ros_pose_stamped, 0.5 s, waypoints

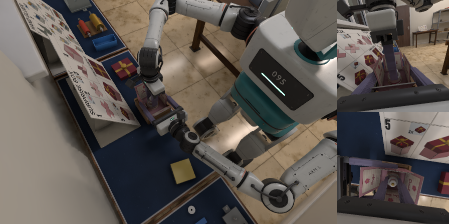R 438 -270 79, 0 3 -100, 0 -100 -3, 32. L 439 -263 96, 1 -97 -25, -100 -1 -1, 98. Camera 640 96 806, -28 -35 -89, -84 55 5
right_pose: {position: {x: 0.4385, y: -0.2701, z: 0.0789}, orientation: {x: -1.000, y: 0.001, z: 0.001, w: 0.016}}
right_gripper: {position: 0.0323}
left_pose: {position: {x: 0.4389, y: -0.2633, z: 0.0957}, orientation: {x: 0.560, y: -0.557, z: 0.437, w: 0.429}}
left_gripper: {position: 0.0977}

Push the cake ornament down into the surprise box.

right_pose: {position: {x: 0.4382, y: -0.2704, z: 0.0721}, orientation: {x: -0.999, y: 0.000, z: 0.001, w: 0.044}}
right_gripper: {position: 0.0000}
left_pose: {position: {x: 0.4392, y: -0.2638, z: 0.0948}, orientation: {x: 0.572, y: -0.566, z: 0.423, w: 0.417}}
left_gripper: {position: 0.0975}
